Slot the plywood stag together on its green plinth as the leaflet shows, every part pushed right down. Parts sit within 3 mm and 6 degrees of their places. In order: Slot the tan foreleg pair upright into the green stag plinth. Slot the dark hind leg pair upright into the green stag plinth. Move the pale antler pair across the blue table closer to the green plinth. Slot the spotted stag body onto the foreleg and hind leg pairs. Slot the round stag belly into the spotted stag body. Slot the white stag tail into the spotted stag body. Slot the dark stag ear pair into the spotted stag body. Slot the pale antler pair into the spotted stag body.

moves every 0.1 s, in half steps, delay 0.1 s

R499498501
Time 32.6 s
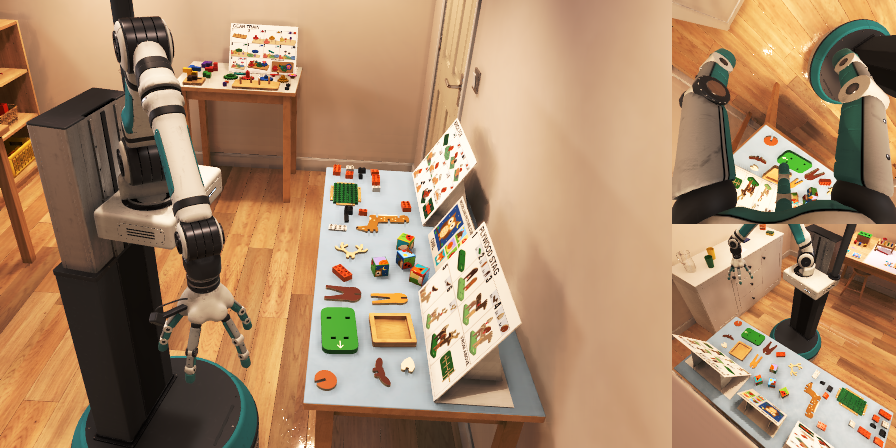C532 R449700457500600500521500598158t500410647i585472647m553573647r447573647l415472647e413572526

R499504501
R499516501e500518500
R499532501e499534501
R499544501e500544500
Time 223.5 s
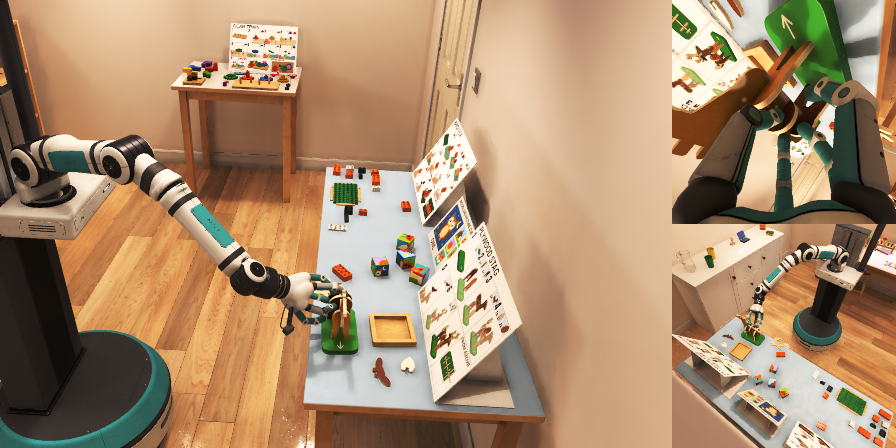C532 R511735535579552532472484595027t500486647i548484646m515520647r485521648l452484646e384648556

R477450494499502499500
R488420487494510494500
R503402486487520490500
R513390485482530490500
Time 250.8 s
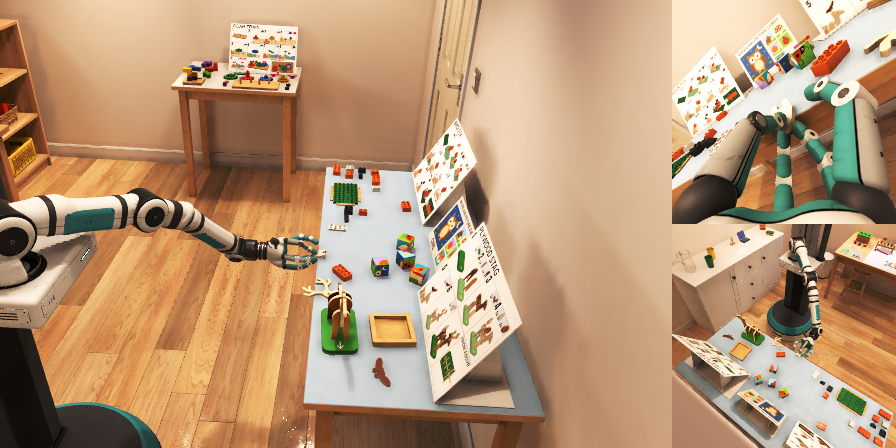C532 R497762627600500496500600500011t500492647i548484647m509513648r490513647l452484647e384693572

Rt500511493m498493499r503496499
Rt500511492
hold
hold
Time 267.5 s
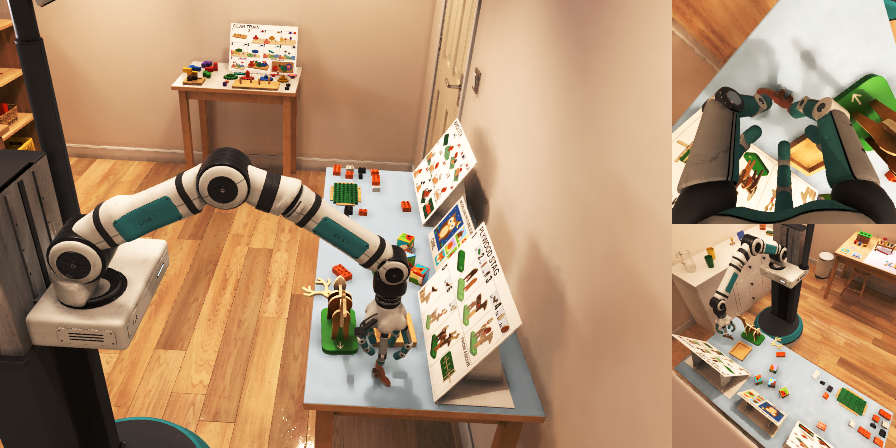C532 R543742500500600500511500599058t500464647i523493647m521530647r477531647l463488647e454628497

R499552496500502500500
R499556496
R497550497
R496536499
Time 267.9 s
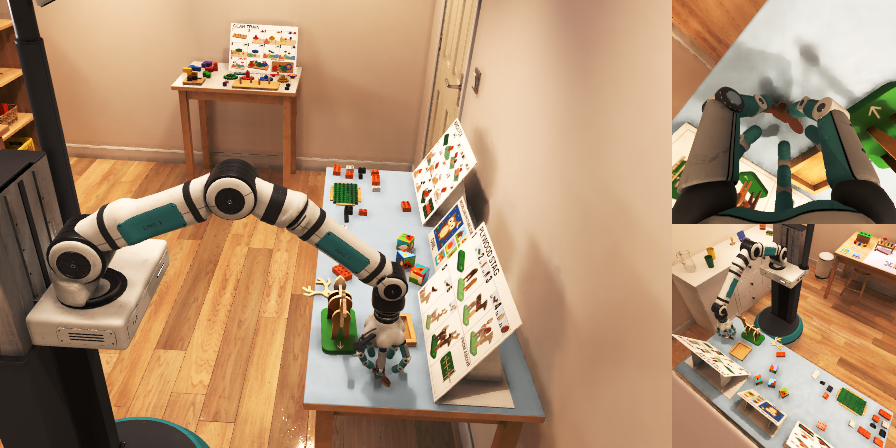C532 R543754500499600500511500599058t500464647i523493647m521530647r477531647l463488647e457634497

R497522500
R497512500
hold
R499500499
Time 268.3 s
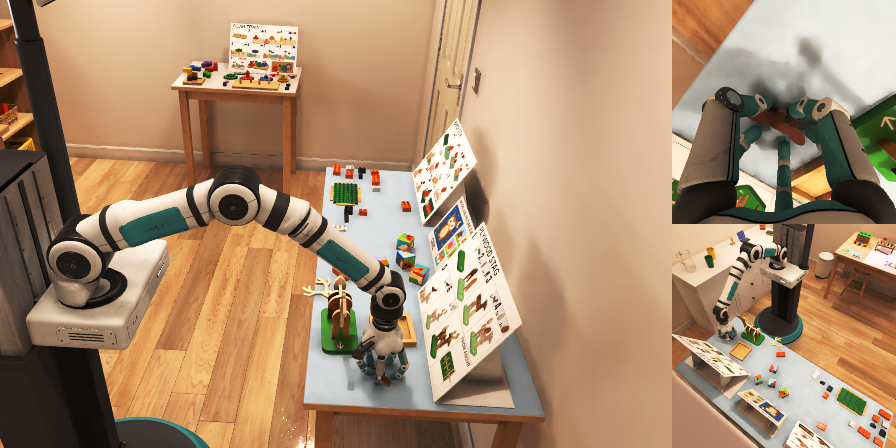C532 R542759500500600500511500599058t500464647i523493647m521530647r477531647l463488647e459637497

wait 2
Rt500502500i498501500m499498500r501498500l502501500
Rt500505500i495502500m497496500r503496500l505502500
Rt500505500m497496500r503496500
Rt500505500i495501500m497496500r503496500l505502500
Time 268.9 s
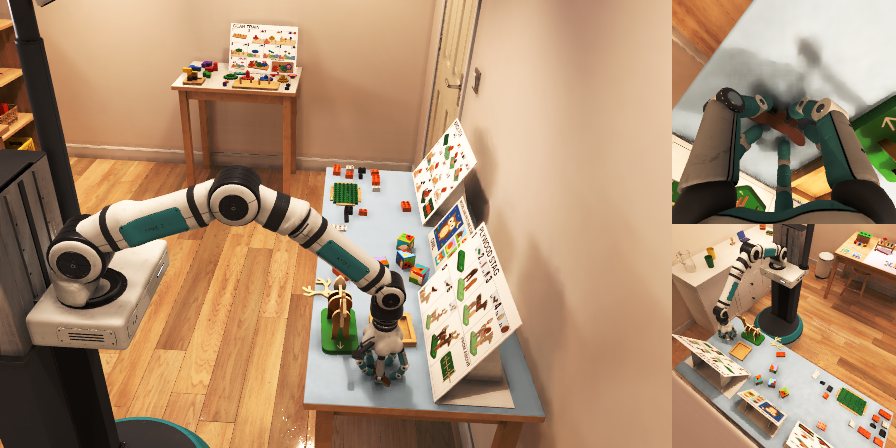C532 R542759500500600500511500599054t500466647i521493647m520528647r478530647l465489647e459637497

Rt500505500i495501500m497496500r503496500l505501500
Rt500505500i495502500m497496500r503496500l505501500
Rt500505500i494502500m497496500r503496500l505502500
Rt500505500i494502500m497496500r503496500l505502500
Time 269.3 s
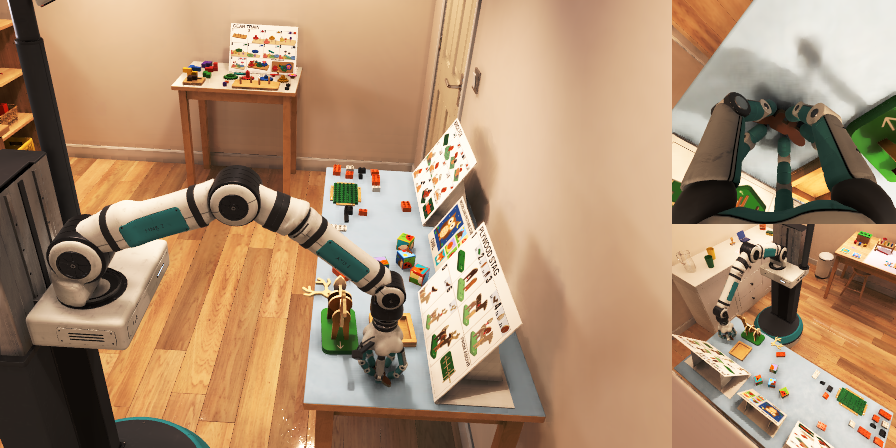C532 R542759500500600500511500599042t500472647i516495647m517523647r482525647l471490647e459637497

Rt500505500i499500499m497496500r503495500l505502500
Rt500505500m497495500r504495500l506501500
Rt500505500m497495500r504495500l502500500
Rt500500499m496495499r501499499l501500499
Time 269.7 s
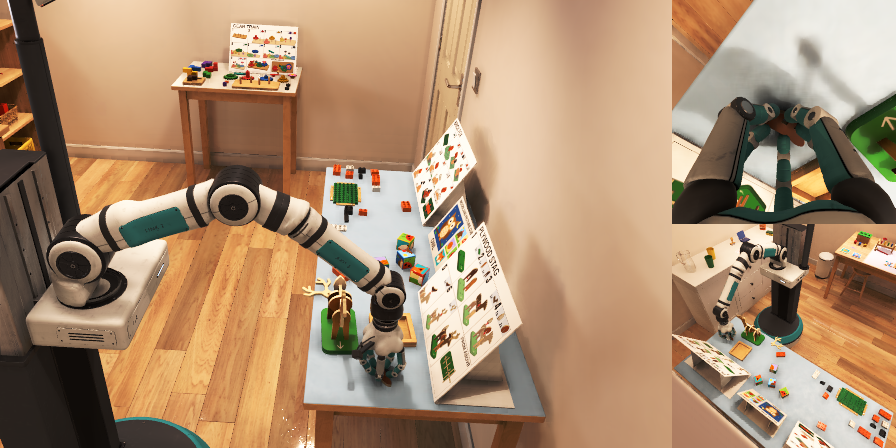C532 R543759500500600500512500599032t500478647i514496647m514519647r484521648l475493648e459637497

Rt500504498i494502498m496496498r504495497l507502497
Rt500508496i489503495m493492494r508490494l513504494
Rt500512494i485505491m490488491r511486491l518505491
R497498497t500510495i489504493m492490493r509489493l515503493
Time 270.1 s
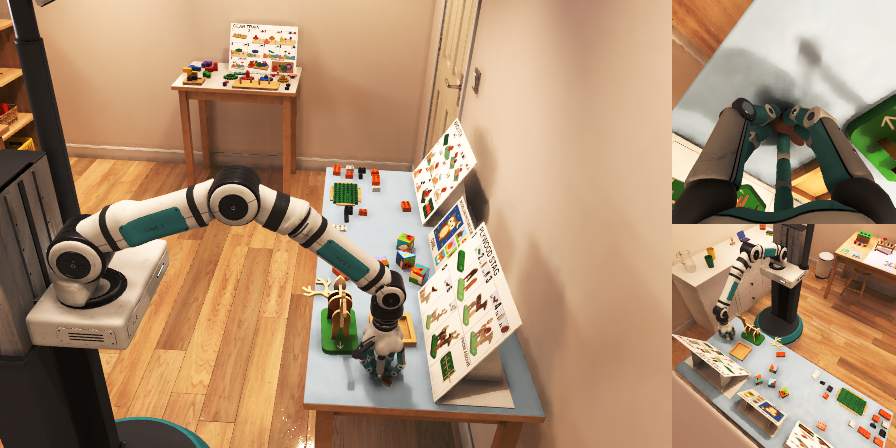C532 R543758500500600500512500599025t500481646i511496646m512516646r486518646l479494646e459637497

R497500497t500503498i491503494m495495496r506493496l509502496
Rt500504499i490504494m494494496l510502496
R497498497t500505498i489504493m494493495r507491495l512502495
R497496497i488505492m493492494r508490494l513503494
Ri489504493m493493495r507491494l512502494
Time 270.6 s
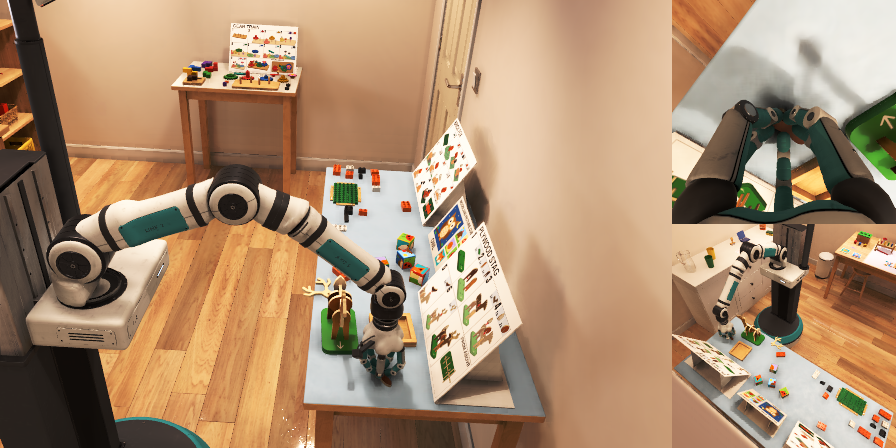C532 R543758500500600500511500599021t500484645i511496646m511514645r487517646l480495646e459637497

R499494499t500503498i491504494m495495496r506493495l509502495
R499490499
R499484499
R497480500r506493496
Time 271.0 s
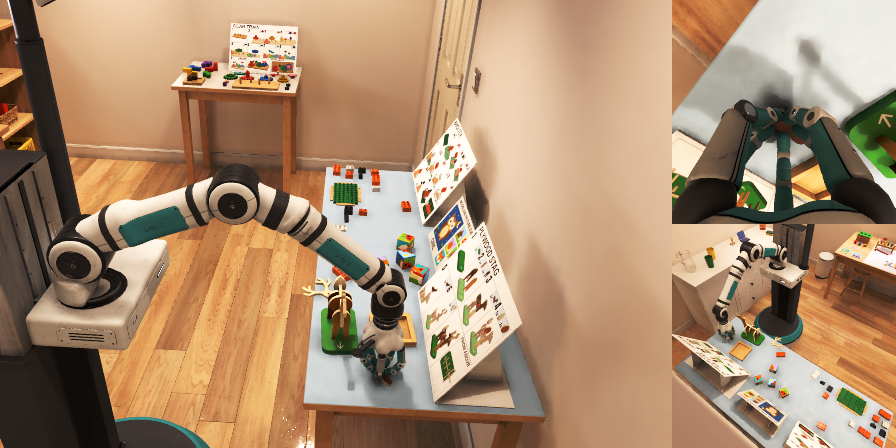C532 R543757500500600500511500599021t500484645i511496646m511514645r487517646l479495646e458636497

R497474500
R499472499
R499482499
hold
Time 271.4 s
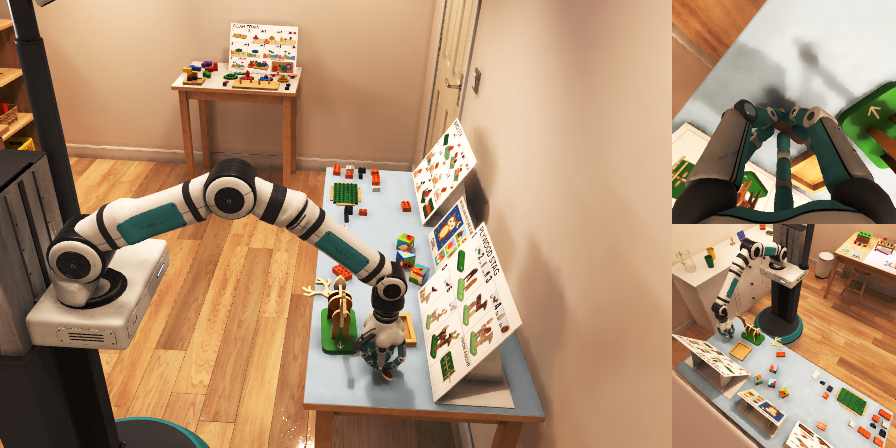C532 R543752500500600500511500599021t500484645i511496646m511514645r487517646l479495646e457633497

hold
R510478507500506497500
R521458522501514496500
R536452543502522493500
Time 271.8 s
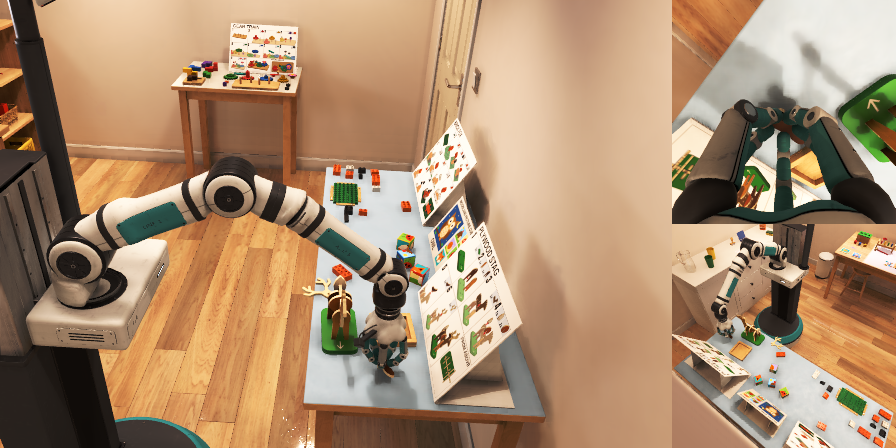C532 R545747502501600500517500599021t500484645i511496646m511514645r487517646l479495646e456632498

R550456560502532490500
R554462573504538487500
R554464582506540486500
R549466586507540487500t500505497i489504493m493493495r507491494l512502494
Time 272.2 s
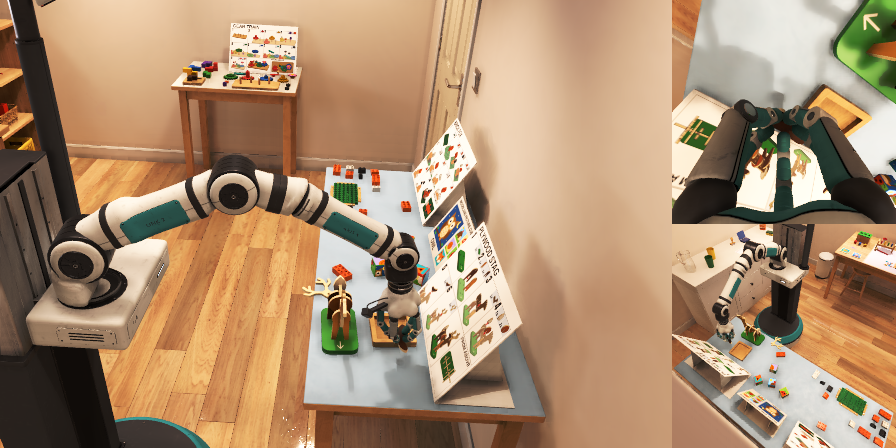C532 R555740516509600501539496592021t500484644i511496646m511514645r487517646l479495646e457634503

R544466588509542489500t500506497i487505492m493492494r508490493l513503493
R532470591512542489500i486505491m492491494l514503493
R521476594513542490500
R508482595513544496500
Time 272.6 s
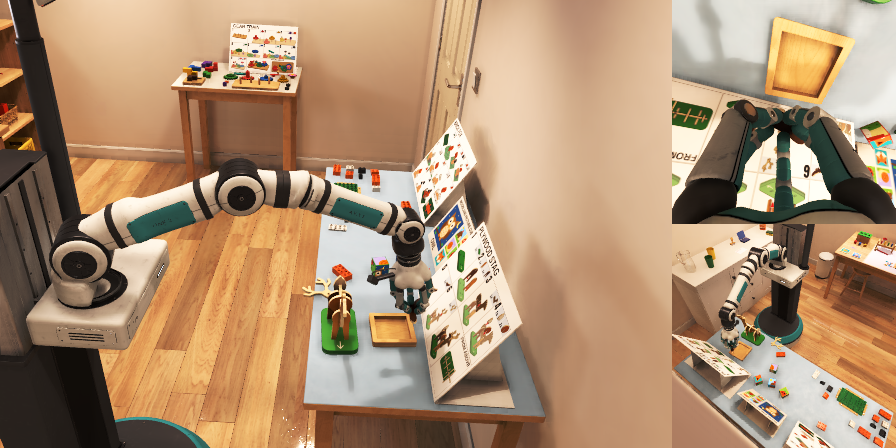C532 R565733536517598503565486575021t500484645i511496646m511514645r487516646l479494646e458640511

R498484596513544499500r509490493
R488490595514544500500
R480494594513546502500
R470500590513546504500
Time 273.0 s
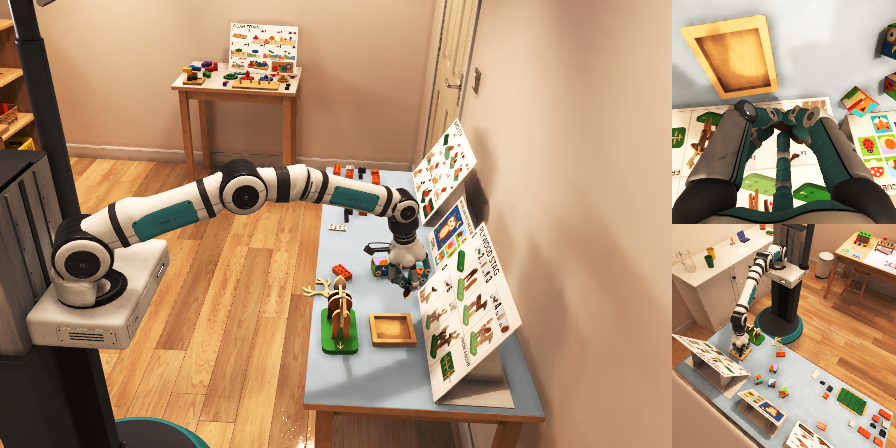C532 R564731557519598506586480547020t500483645i511496646m511514645r487516646l479494646e457645520

R463502588513544504500
R457502586511544506500
R452504583510546507500
R448508578508546509500
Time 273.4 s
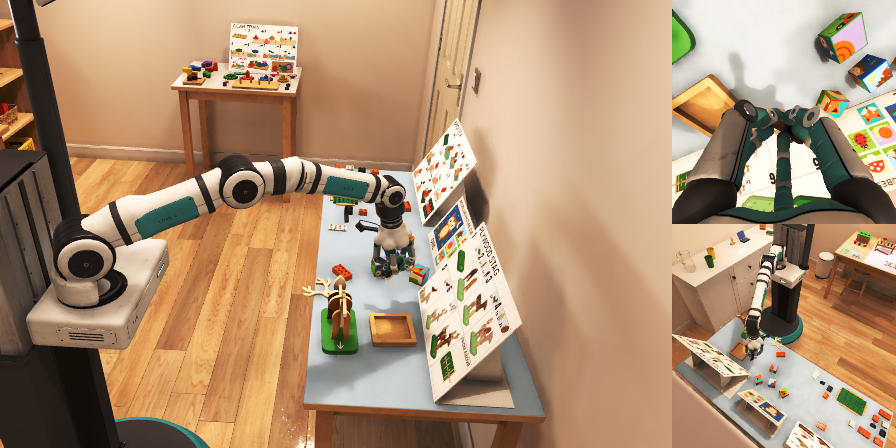C532 R556732577517598508597482513020t500483645i511496646m511514645r487516646l479494646e455646529

R443510577507544510500
R439510575507544510500
R434512572505546511500
R431512569504546513500
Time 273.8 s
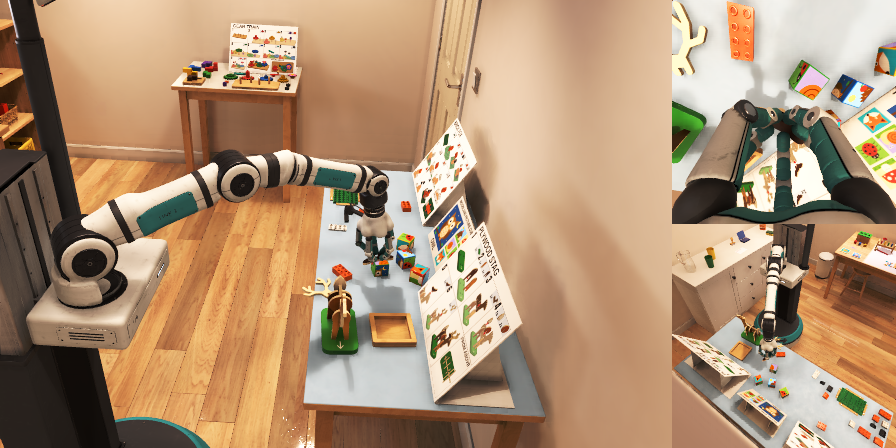C532 R543735594513599507597489478020t500483645i511496646m511514645r487516646l479494646e451647537

R431514567503546511500
R428516564501546510500
R425516561501546510500
R423516558500546508500
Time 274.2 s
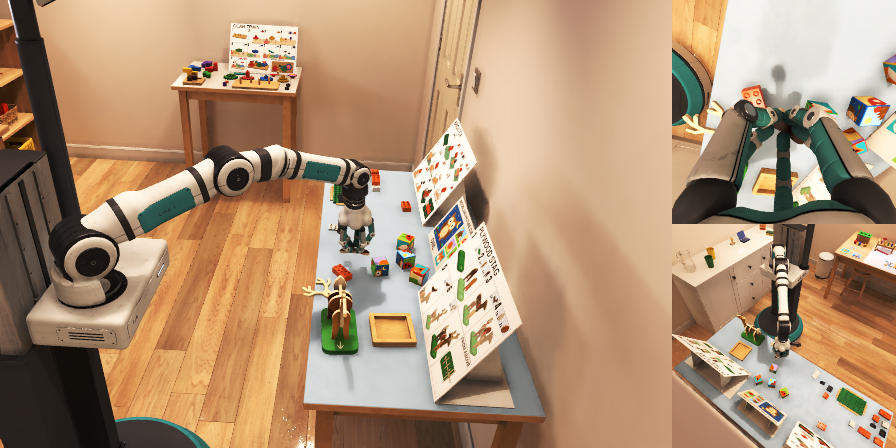C532 R526739611506600505582498442020t500483645i511496646m511514645r487516646l479494646e444648547

R423520555498546507500
R428522550498542507500
R437522541498536507500
R447522532497530506500
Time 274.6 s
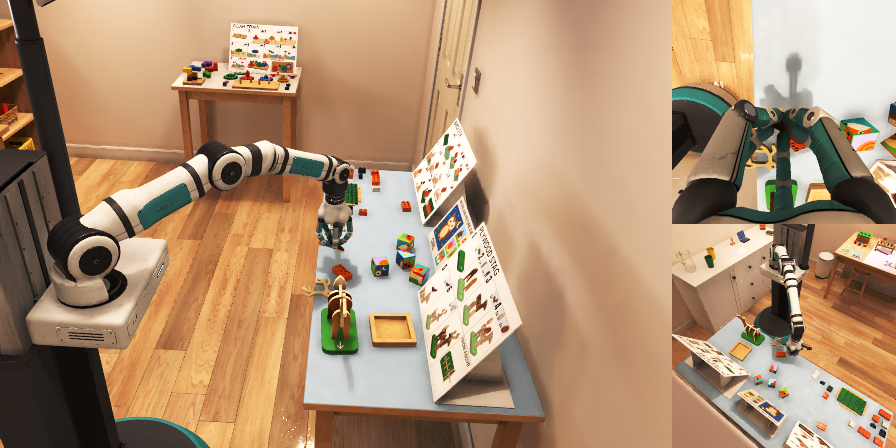C532 R512744621502600502562500421020t500483645i511496646m511514645r487516646l479494646e440648552

R459524523499524504500
R471522514499516501500t500505497i489505493m494493495r507491494l512503494
R483518505499508501500t500503499i491504495m495495497r506493496l509502496
R493508501
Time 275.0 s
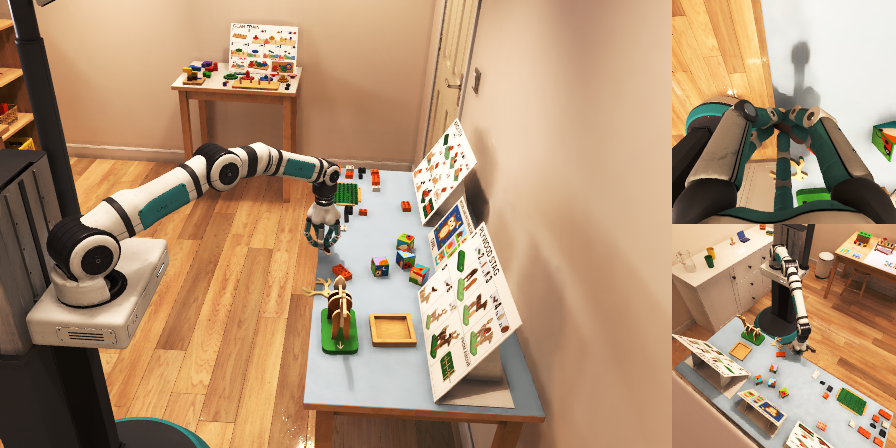C532 R504749626500600500549500413020t500483645i511496646m511514645r487516646l479494646e437651556

Rt500503498m495495496
Ri491504494
R497498497
hold
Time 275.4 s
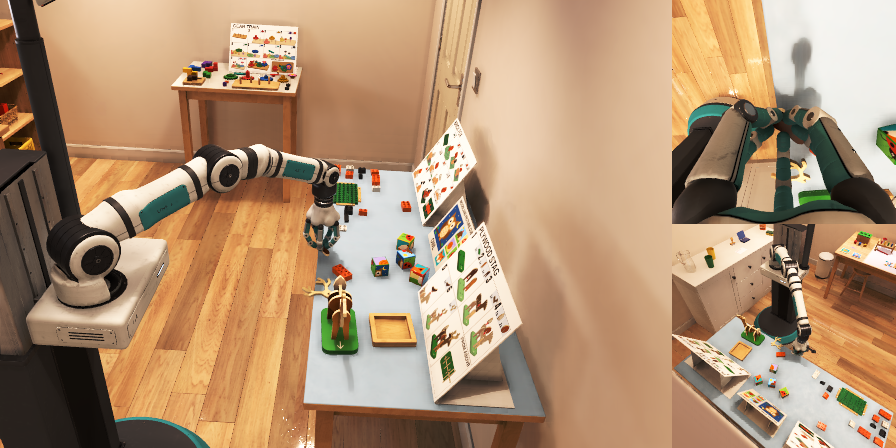C532 R504750626500600500548500412021t500483645i511496646m511514645r487516646l479494646e437653557

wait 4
R497506497
R499516496
R500524494
R501524496
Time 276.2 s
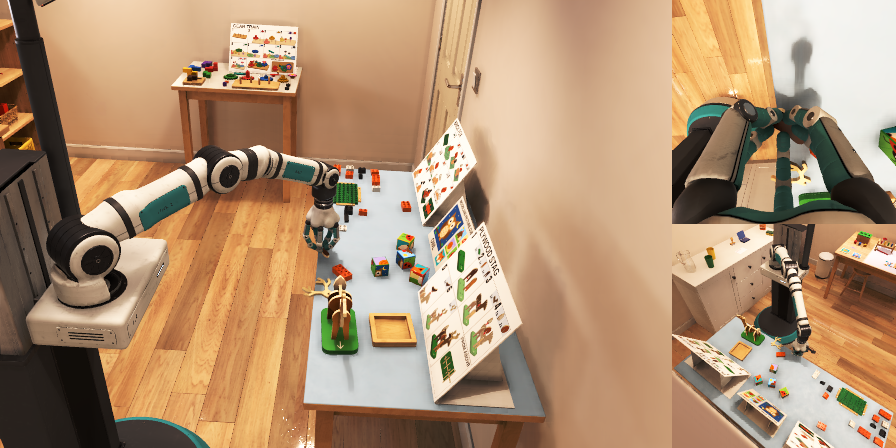C532 R504752626500600500548500413021t500483644i511496646m511514645r487516646l479494646e437654557

R500520497
R497514497
R499508499
R499504499
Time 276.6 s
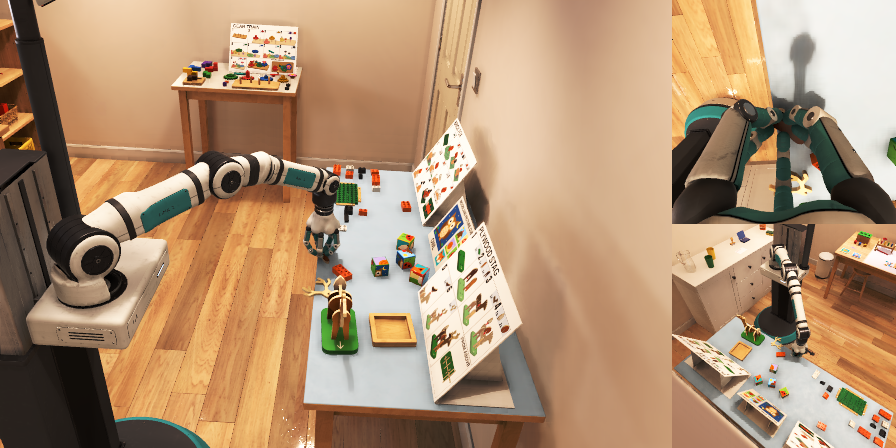C532 R504757625499600500548500412021t500483644i511496646m511514645r487516646l479494646e438657557

hold
Rt500504498i489504494m494494496r507492495l511503495
Rt500506498i488505493m493492495r508491494l513503494
Rt500507497i487505492m492491494r509490493l514504493
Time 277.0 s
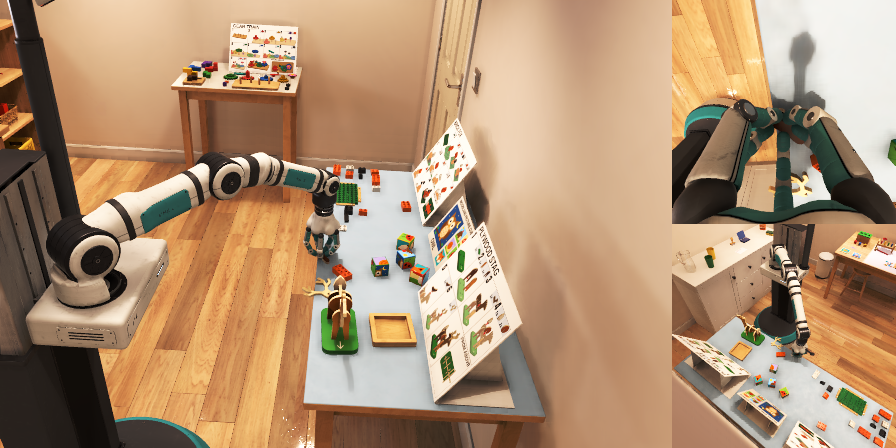C532 R504758626499600500548500412021t500483644i511496646m511514645r487516646l479494646e438658557

Rt500496499i503499500m502502500r498502500l497499500
Rt500496499
hold
Rt500496500i503499500m502503500r498502500l497499500
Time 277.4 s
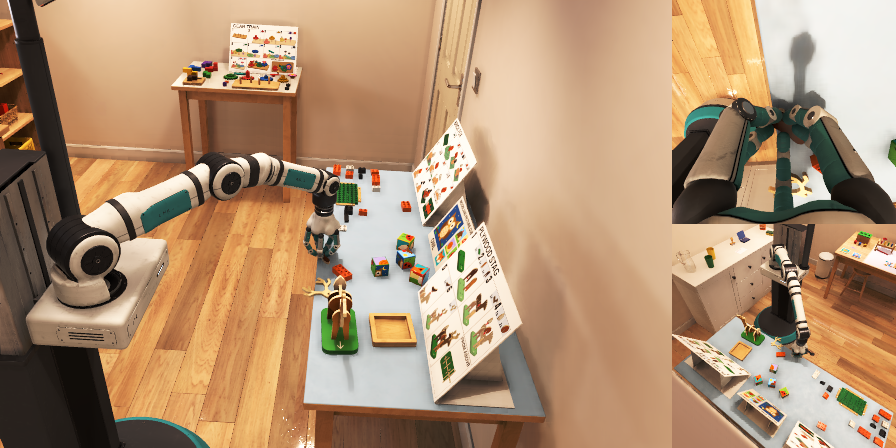C532 R504758626499600500548500412023t500481644i512495646m512514645r487517645l479494645e438658557

Rt500496500i503499500r499503500l497499500
Rt500495500i503499500m501503500l497499500
Rt500494501i503499500m502503500r499503500
Rt500493501i503499500r498502500l497499500
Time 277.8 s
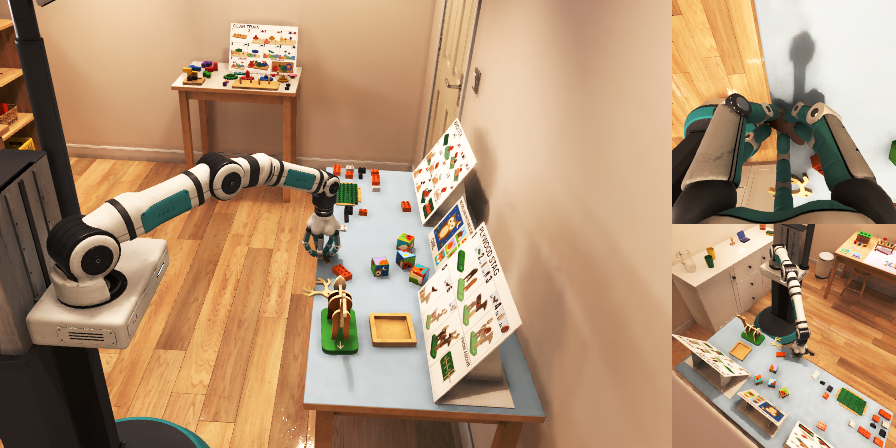C532 R504758626499600500548500413031t500476644i515494646m514517645r485520645l475493645e438658557

Rt500492502i503500500m501503500r498502500l497499500
Rt500492502i503500500m502503500r498503500l497498500
Ri504499500m502504500r498503500l496498500
Ri504499501m503504501r498504501l496498501
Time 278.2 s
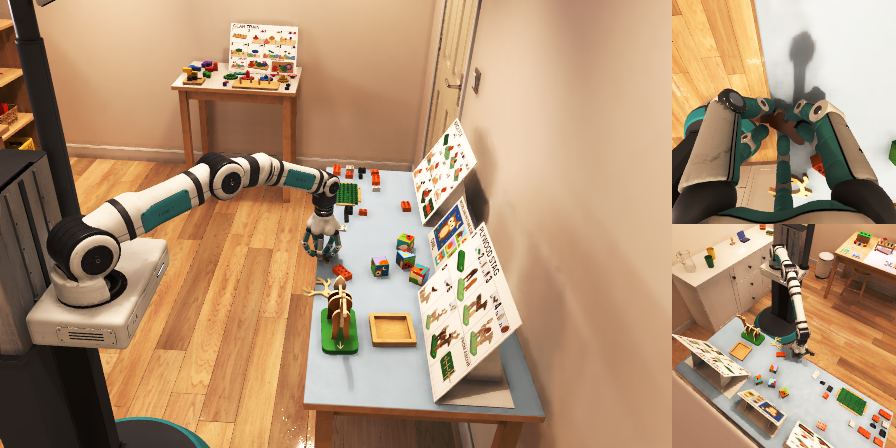C532 R504758626500600500548500412041t500467646i518494646m515520645r483522645l472492646e438658557

Rt500498500i504499501m503505501r498504501l495498501
R497492497m505507502r495507501l493498501
R497468497
R496446504503502497500
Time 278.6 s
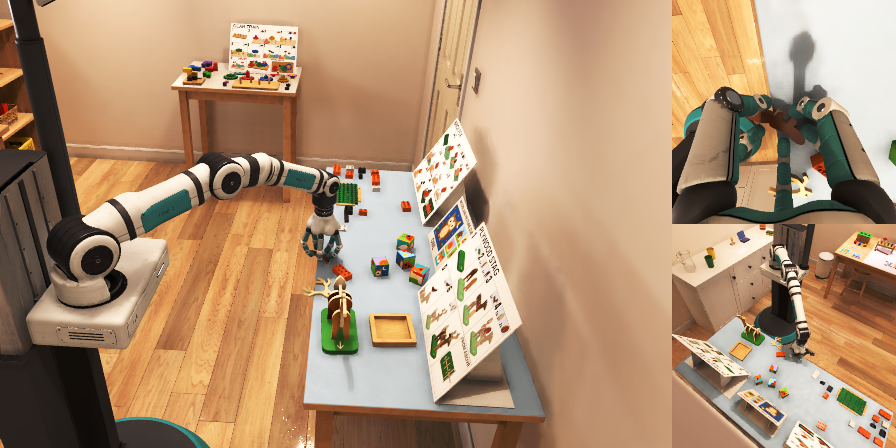C532 R504758626500600500548500413052t500463646i523493646m519526646r480527646l467489646e438657557

R488448528514510495500r499502500
R476466553526518489500
R468478567536522485500
R465480570541526485500
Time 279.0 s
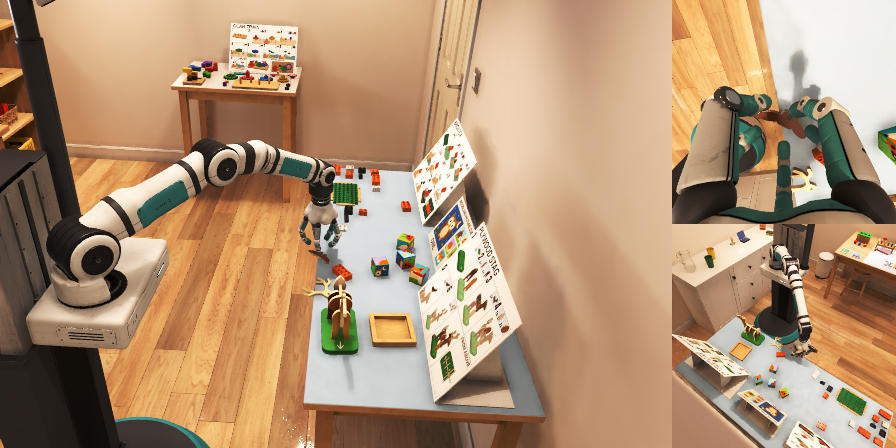C532 R502749632504599510542507410058t500463646i523492647m522529647r477531647l463488647e435647557

R464476560543530487500
R464472549543532487500
R464464535543534487500
R464460523541532488500
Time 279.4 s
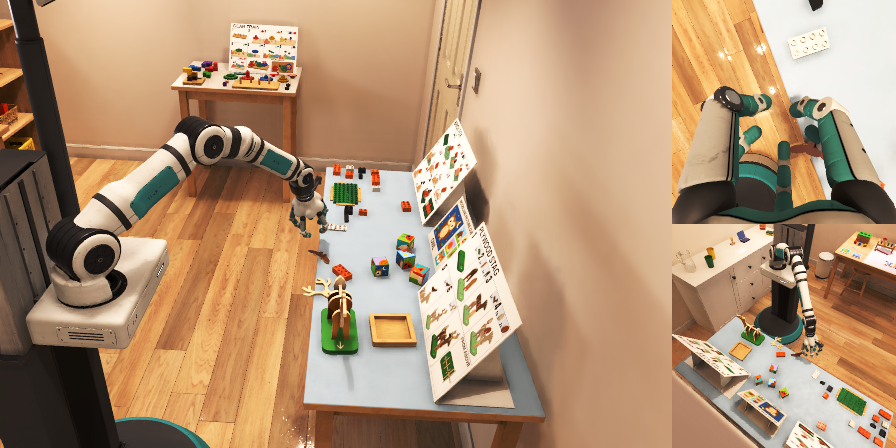C532 R495744647520591537524532408058t500463646i523492647m522529647r477531647l463488647e427633556

R470462512536528491500
R477468502528524492500
R480472500523518495500
R483478497517512495500
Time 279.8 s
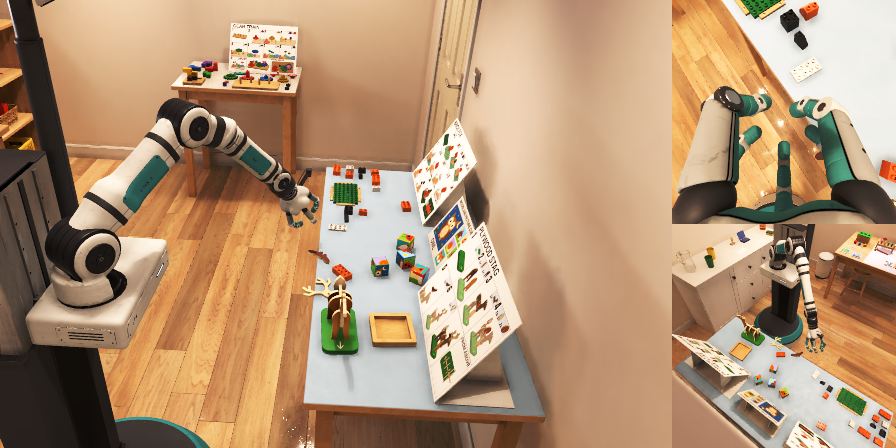C532 R489736651536576553507555417058t500463646i523492647m522529647r477531647l463488647e420622554

R489484491513510496500
R492486489510510496500
R493484490510510496500
R492484491509508497500
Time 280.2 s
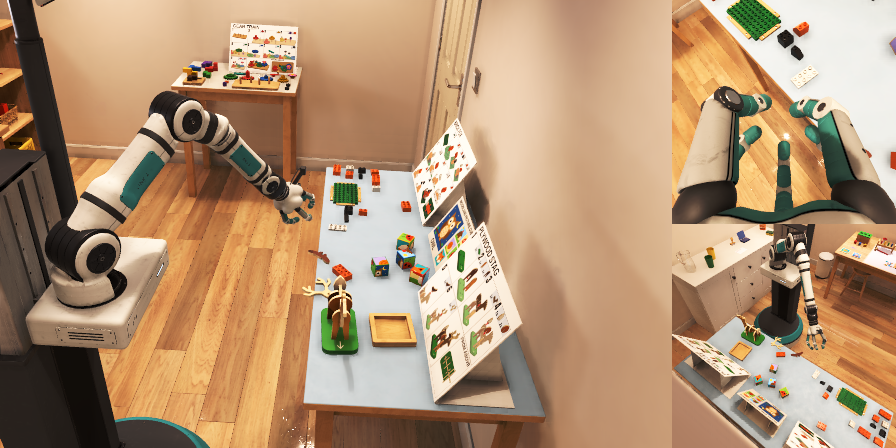C532 R487732650544569558502563423058t500463646i523492647m522529647r477531647l463488647e417618553

R494490494507504499500
R499494496
hold
hold
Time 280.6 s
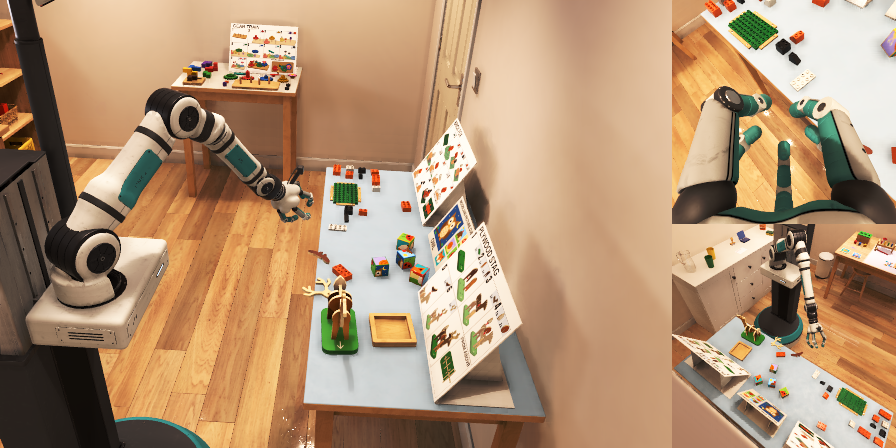C532 R486730649547566559500567426058t500463646i523492647m522529647r477531647l463488647e416617552

R497498497i503499500m499499500r501498500l497498500
Rt500510502i507498499m496495501r504495501l490496500
Ri507498499
Rt500512501i508497500m496494501r504495501l492497500
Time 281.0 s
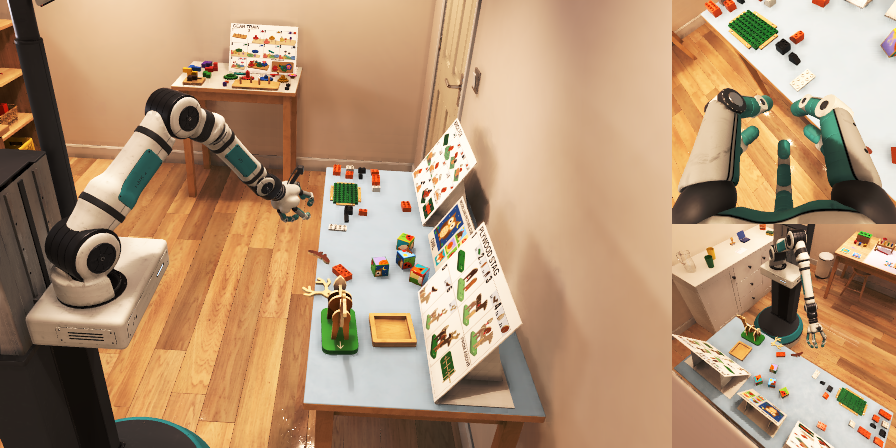C532 R486730649547566559500567426051t500468648i527491646m520527647r479529647l458486647e416617552

Rt500512498i510497501m495493499r505493500
Ri510497501m495493499r505493499
Ri510497501r505493499
Rt500501500i510497500l499500500
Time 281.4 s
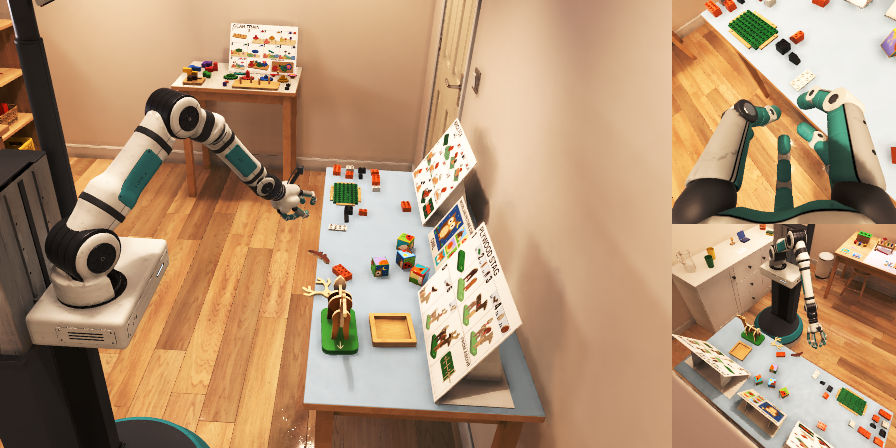C532 R486730649546566559500567426030t500481646i538488647m514519647r485521647l452484647e416617552

Ri509497500
hold
hold
Ri502499500 B499496500
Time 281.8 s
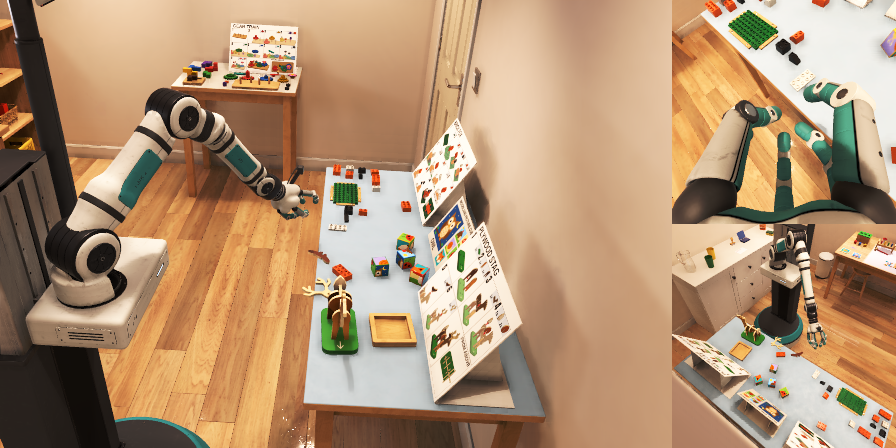C532 R486730649546566559500567426026t500482647i547485647m513518647r487518647l452484647e416617552

B497486500
B493471500
B490458500
B488449500
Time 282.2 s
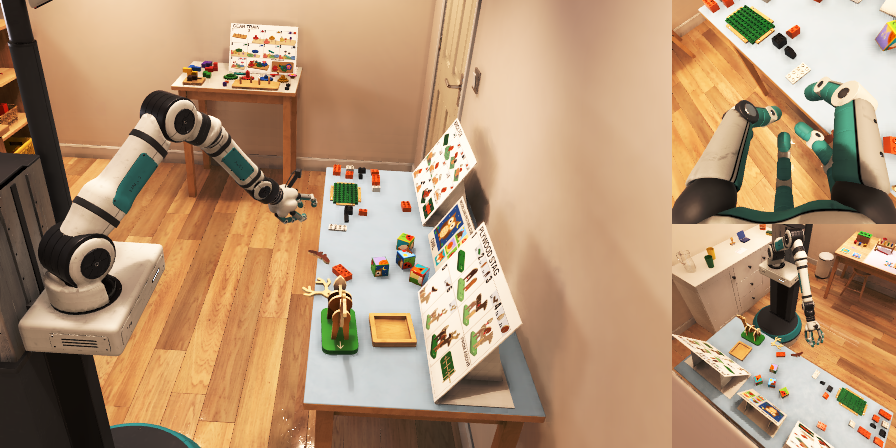C532 R484731641546566559500567426026t500482647i548484647m513518647r487518647l452484647e414616545

B487446500
B488448500
B490456500
B492467500
